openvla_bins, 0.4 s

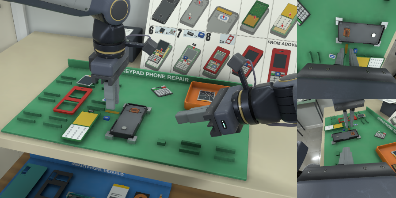R 71 37 722, -81 17 56, 43 -46 77, 0. L -83 5 813, -2 85 52, -27 50 -82, 14. Camera 468, 2 -85 -52

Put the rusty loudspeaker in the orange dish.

128 128 128 128 128 128 2 143 124 123 128 128 128 44
